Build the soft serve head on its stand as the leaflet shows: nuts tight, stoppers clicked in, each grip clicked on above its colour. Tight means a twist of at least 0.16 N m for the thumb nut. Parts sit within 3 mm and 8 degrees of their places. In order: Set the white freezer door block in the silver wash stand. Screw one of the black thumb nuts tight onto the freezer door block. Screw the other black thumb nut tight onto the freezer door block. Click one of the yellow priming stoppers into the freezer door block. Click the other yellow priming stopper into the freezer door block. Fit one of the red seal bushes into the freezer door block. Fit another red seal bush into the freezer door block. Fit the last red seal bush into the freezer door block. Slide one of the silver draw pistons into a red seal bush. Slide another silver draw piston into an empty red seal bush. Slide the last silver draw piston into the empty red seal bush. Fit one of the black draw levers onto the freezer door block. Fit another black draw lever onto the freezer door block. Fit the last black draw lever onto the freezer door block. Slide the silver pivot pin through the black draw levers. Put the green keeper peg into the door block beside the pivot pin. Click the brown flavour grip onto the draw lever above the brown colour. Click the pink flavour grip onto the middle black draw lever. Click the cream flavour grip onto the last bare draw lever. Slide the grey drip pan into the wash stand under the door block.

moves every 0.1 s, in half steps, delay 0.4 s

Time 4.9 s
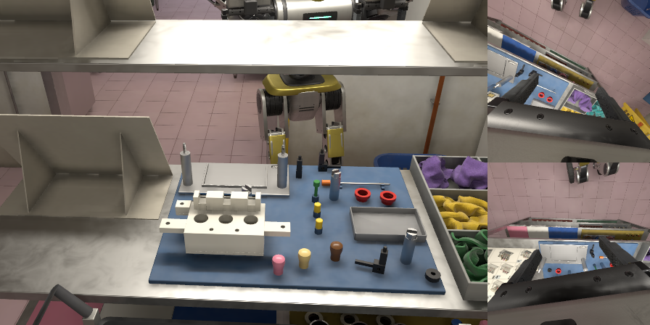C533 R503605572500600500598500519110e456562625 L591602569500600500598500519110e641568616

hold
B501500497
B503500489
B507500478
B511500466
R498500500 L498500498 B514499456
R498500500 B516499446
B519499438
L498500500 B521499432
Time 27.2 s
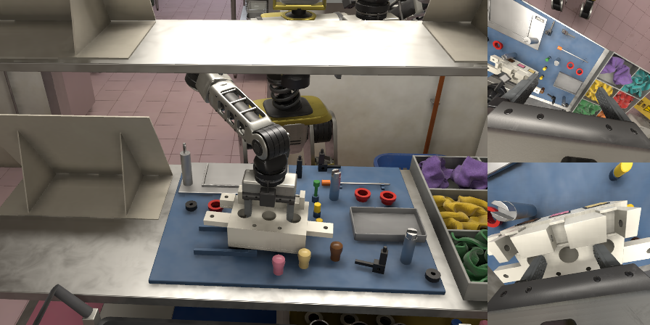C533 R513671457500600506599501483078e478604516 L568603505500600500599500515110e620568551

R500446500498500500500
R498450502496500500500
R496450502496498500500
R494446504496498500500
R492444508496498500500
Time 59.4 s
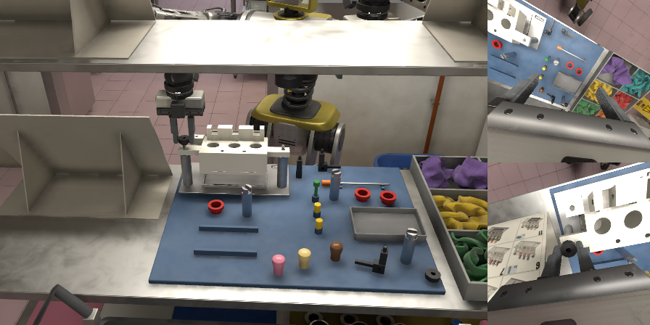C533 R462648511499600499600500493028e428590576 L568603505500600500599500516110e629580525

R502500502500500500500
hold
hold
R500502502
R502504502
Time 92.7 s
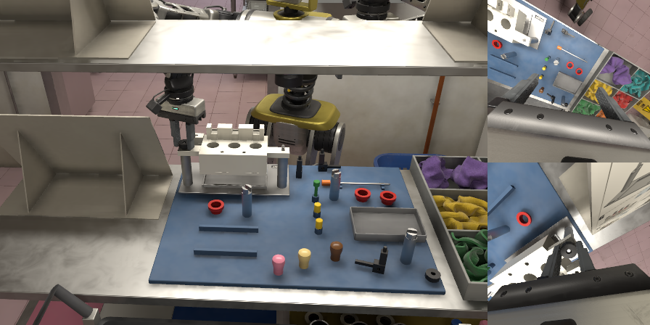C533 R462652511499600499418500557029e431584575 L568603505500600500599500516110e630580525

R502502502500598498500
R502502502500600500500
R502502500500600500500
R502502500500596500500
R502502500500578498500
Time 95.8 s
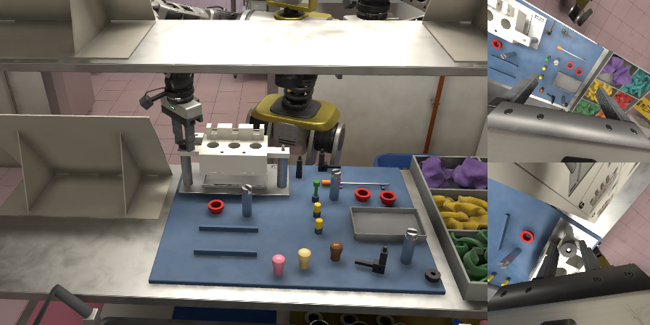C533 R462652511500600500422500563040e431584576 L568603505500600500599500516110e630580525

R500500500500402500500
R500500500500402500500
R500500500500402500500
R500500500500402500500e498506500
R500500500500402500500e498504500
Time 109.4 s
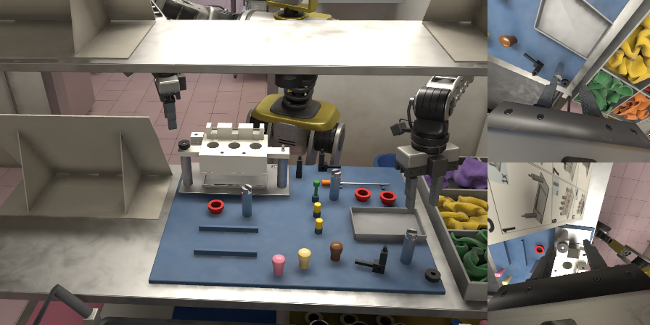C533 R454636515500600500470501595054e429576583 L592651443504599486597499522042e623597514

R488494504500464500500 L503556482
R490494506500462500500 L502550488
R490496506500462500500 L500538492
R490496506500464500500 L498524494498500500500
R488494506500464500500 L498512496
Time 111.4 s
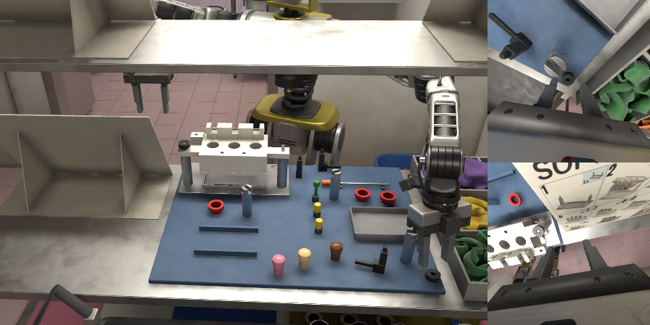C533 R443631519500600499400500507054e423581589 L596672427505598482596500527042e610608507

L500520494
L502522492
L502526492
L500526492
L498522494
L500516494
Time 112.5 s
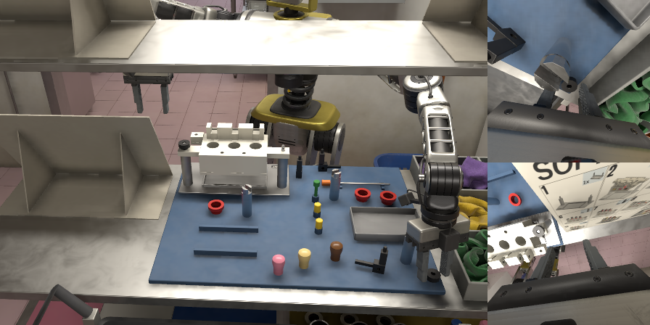C533 R443631519500600499400500507054e423581589 L596681424505598482596500527042e603614505

hold
L500500500500500500494
hold
L500500500500500500494
hold
L500500500500500500494
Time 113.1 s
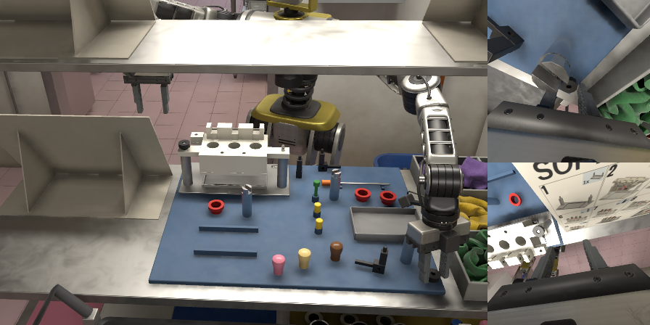C533 R443631519500600499400500507054e423581589 L596681424505598482596500528036e603614505

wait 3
L498492502
L498480506
L498464508
L500452510
L498444510502500500500
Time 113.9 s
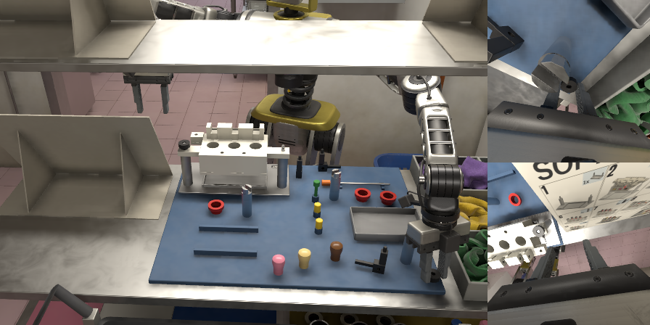C533 R443631519500600500400500507054e423581589 L596681424505598482596500528029e603614505

L498442510e514462506
L496440510
L496440512
L487440520
L479440529
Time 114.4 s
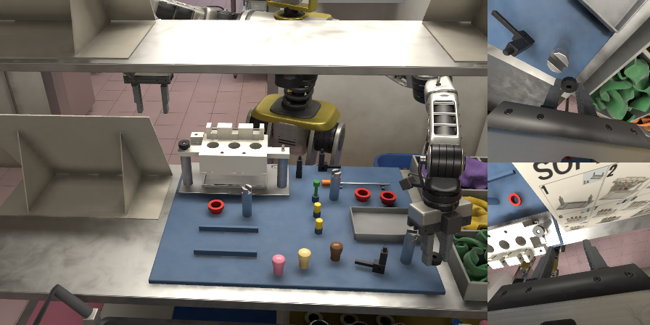C533 R443631519500600500400500507054e423581589 L595669426505598482596500528029e608608506

L467452543
L456470553
L444482562
L434488570
L428488576
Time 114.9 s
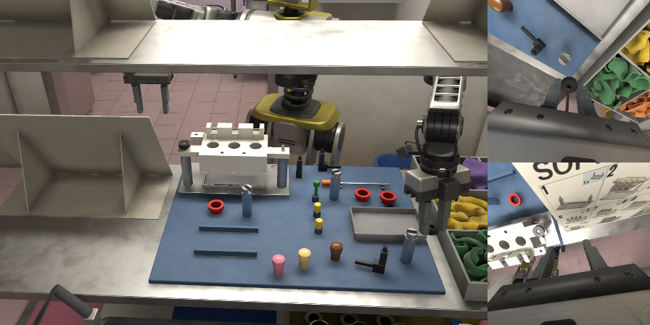C533 R443631519500600500400500507054e423580589 L592653432505598482596500528029e614599509

L425486578e506482510
L426484576e498480506
L428482576e492482502
R500498500 L428482576e488482498
L425484578e480480493
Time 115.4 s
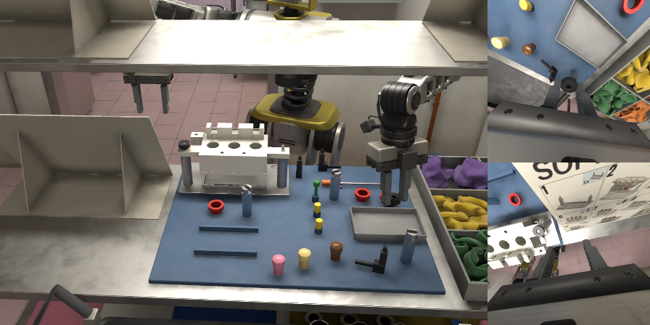C533 R443631519500600500400500507054e423580589 L576649450505598482596500528029e621595513

L425484578e474478493
L429486578
L434488574
L438488566
L440494564
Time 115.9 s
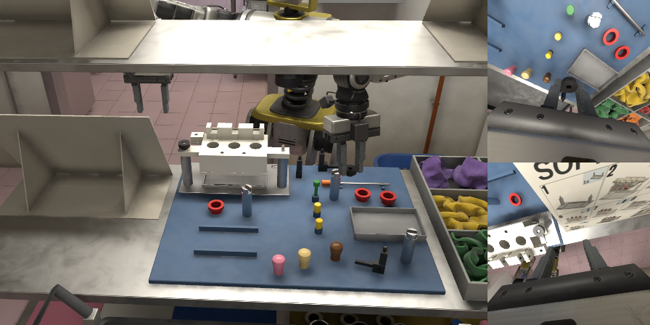C533 R443631519500600499400500507054e423580589 L556644471505598482596500528029e618589514

L442498562
L442498564e452478492
L444498564e450476494
L450498560e452480496
L456502551
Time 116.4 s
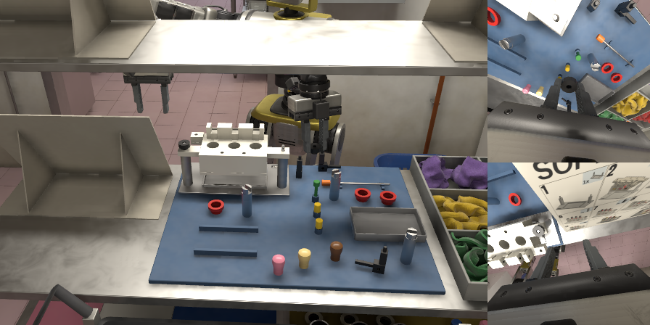C533 R443631519500600500400500507054e423581589 L538641491505598482596500528029e606584511

L469510535
L481518521
L490520510
L496518504
L498512500
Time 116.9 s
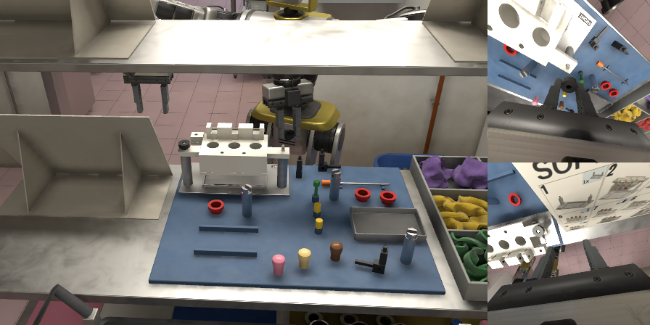C533 R443631519500600500400500507054e423581589 L526641505505598482596500528029e596579510

L500504500
hold
hold
L500504498
L500508498
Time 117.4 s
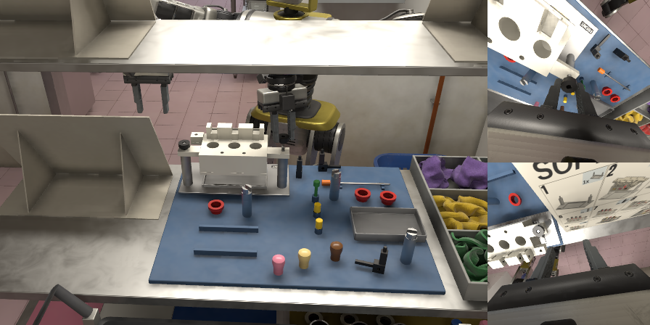C533 R443631519500600499400500507054e423581589 L524646507505598482596500528029e592581509

L500510500
L500510500
L500510500
L500510500
L500512500
L500516502
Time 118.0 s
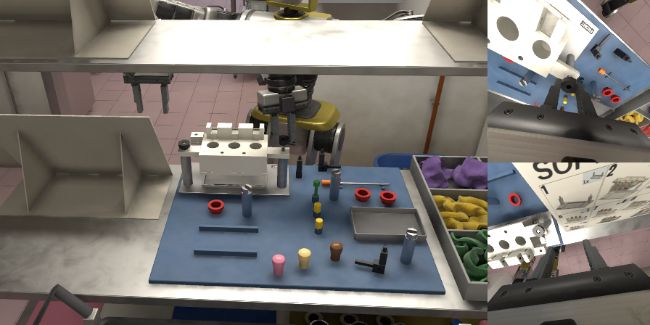C533 R443631519500600499400500507054e423581589 L524647506505598482596500528029e592581508

hold
hold
hold
L500498502500500500514
L500498502500500500512
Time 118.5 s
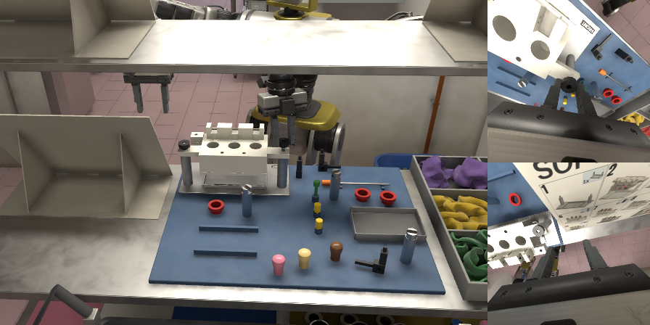C533 R443631519500600500400500507054e423581589 L524649506505598482596500528029e592582508

hold
hold
hold
L500500500502496502500
L500500502504490502500
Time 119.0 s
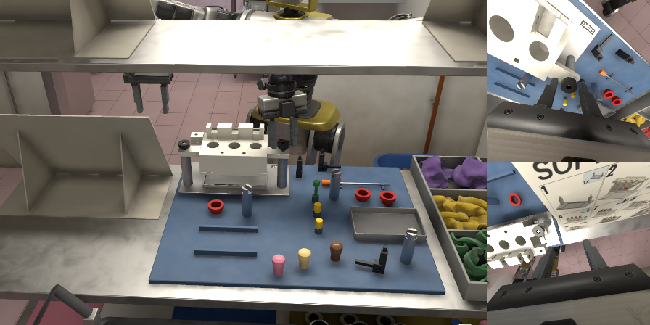C533 R443631519500600499400500507054e423581589 L524650506505598482596500528041e592582508

L500502502506482504500
L500502500508476506500
L500502500508472508500
L500500502510470506500
L500500502510468506500
R500500500 L500502500510468506500e506500502
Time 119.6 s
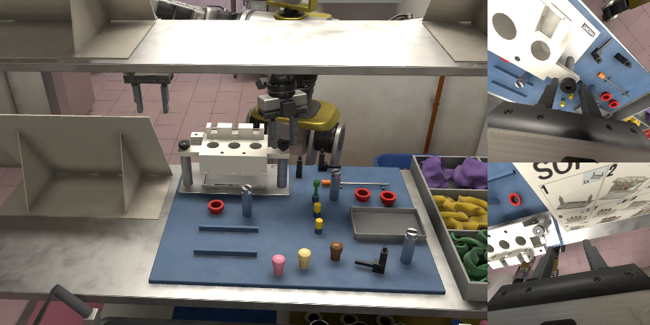C533 R443631519500600499400500507054e423581589 L524650507505599485594501534041e592583508

L500502500510470504500
L500500502510474504500
L500502502508480502500
L502502500504484502500
L500500500502474500500
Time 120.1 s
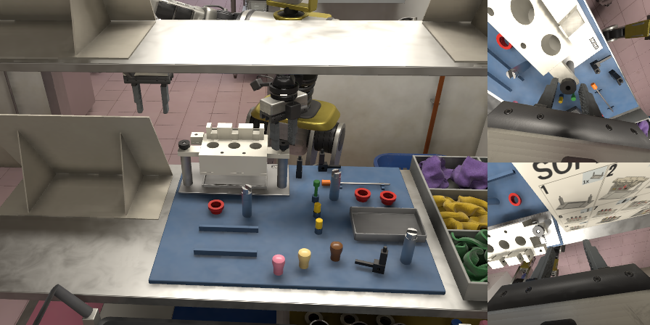C533 R443631519500600500400500507054e423581589 L524650507501600495579502562041e595584508

L500500500500458500500
L500500500500434500500
L500500500500416500500e496484506
L498500500500406500500e494480506
L498500500500404500500e496482506
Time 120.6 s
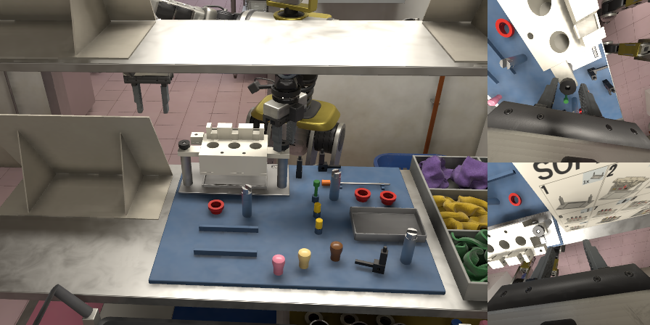C533 R443631519500600499400500507054e423581589 L524650507500600500566500575041e596585508

L500500500500404500500e496484506
L502500500500404500500e496484506
L500498500500404500500e496482508
L500500502500404500500e494482508
L500500500500404500500e494482508
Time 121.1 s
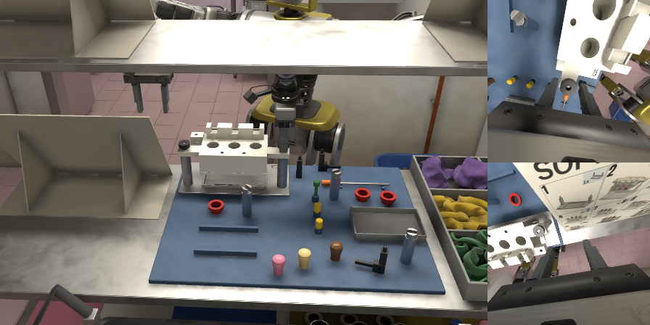C533 R443631519500600499400500507054e423581589 L524650507500600500488500599041e595580509

L500500500500406500500e494482508
L500500500500406500500e494482510
L500500500500404500500e494480510
L500500500500404500500e492480512
L500500500500404500500e492478512
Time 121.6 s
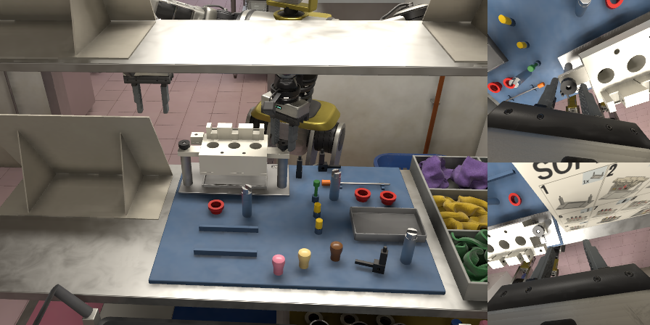C533 R443631519500600499400500507054e423580589 L524650507500600500416500554041e594575511

L500500500500404500500e492478512
L500498500500404500500e490476514
L500500500502404500500
L500498500500408500500
L500500500500424500500
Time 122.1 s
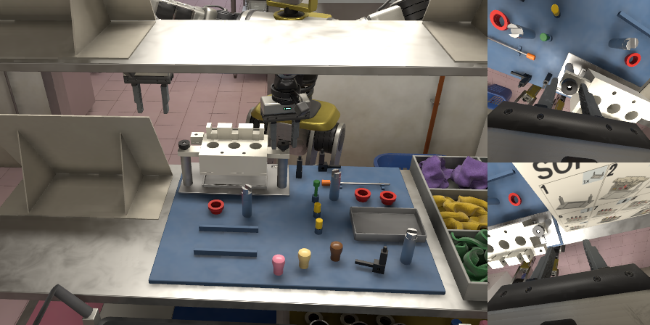C533 R443631519500600500400500507054e423580589 L524650507500600500405500469041e592570514

L500500500500446500500
L500500500500470500500
hold
hold
hold
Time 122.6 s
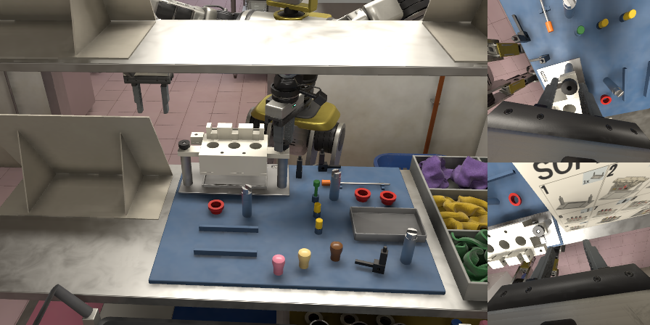C533 R443631519500600500400500507054e423581589 L524650507500600500455500411041e589565517

L500500500500502500495
hold
L500500500500500500495
hold
L500500500500500500495
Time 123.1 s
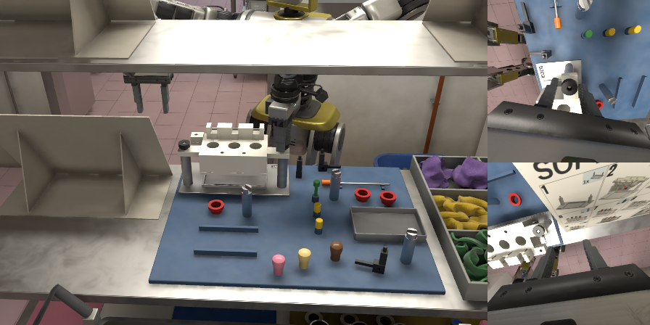C533 R443631519500600499400500507054e423581589 L524650507500600500462500407041e589565518

hold
L500500502500500500495
hold
L500502502
L500504502
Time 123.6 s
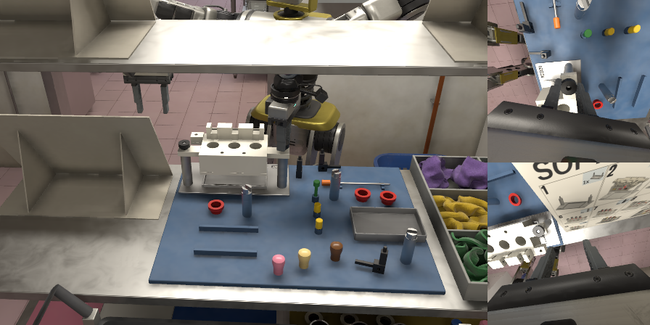C533 R443631519500600500400500507054e423581589 L524650507500600500462500407028e589565518

L500506502502510500500
L500506502502530500500
L502506500500554498505
L502506500500578498500
L502506500500592500500
L502508500502596500500
L500508500500598498500e504522486
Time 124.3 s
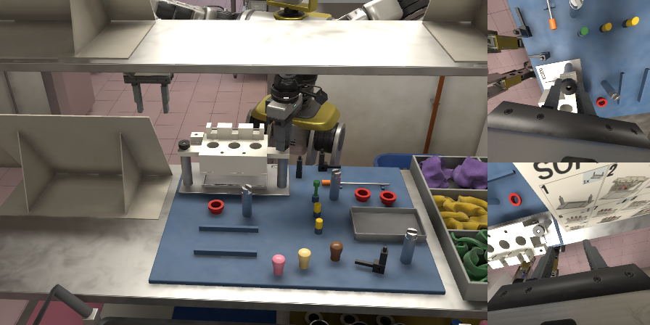C533 R443631519500600499400500507054e423581589 L524650507500600500444500417027e590566516

L500508500500598500500e504520488
L500506500500598500500e506522488
L500506500500598500500e506524488
L500506500500598500500e504522488
L500506500500598500500e504522490
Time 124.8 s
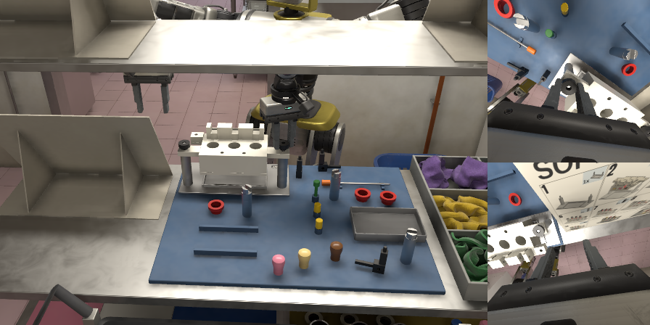C533 R443631519500600499400500507054e423580589 L524650507500600500401500488027e592572513

L500506500500598500500e504522490
L500506500500596500500e504522490
L500506500500596500500e504520492
L500506502500598500500e502520492
L500506502500598500500e502518492
